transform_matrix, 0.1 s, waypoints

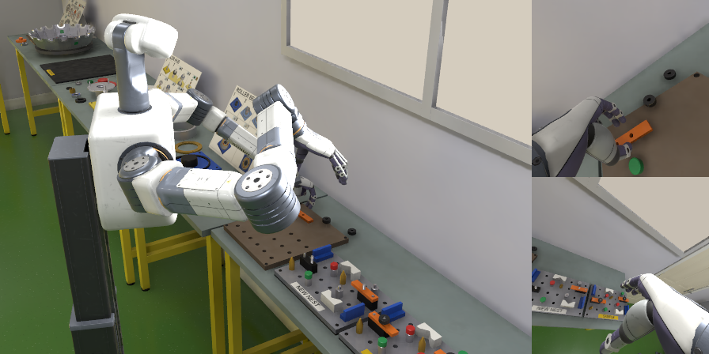R 460 -150 454, 0 0 -100, 100 0 0, 96, tips 15 -12 123, 21 106 124, 4 106 125, -13 107 122, -28 104 102. L 565 444 42, 2 1 -100, -91 -41 -2, 35, tips 15 -21 124, 24 -71 125, 6 -72 125, -10 -40 66, -21 -39 60. Base. Camera 133 -1459 1126, 14 88 -44, 99 -16 -1
right matrix: 0.001 1.000 0.000 0.460 1.000 -0.001 0.000 -0.150 0.000 0.000 -1.000 0.454; gripper: 0.096; thumb: 0.015 -0.012 0.123; index: 0.021 0.106 0.124; middle: 0.004 0.106 0.125; ring: -0.013 0.107 0.122; little: -0.028 0.104 0.102
left matrix: 0.409 -0.912 0.021 0.565 -0.913 -0.409 0.010 0.444 0.000 -0.023 -1.000 0.042; gripper: 0.035; thumb: 0.015 -0.021 0.124; index: 0.024 -0.071 0.125; middle: 0.006 -0.072 0.125; ring: -0.010 -0.040 0.066; little: -0.021 -0.039 0.060
base: 0.000 0.000 0.000

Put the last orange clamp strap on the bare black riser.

right matrix: 0.001 1.000 0.000 0.461 1.000 -0.001 0.000 -0.150 0.000 0.000 -1.000 0.454
left matrix: 0.403 -0.915 0.023 0.564 -0.915 -0.403 0.005 0.442 0.004 -0.023 -1.000 0.039; index: 0.024 -0.072 0.125; ring: -0.010 -0.040 0.065
base: 0.000 0.000 -0.001
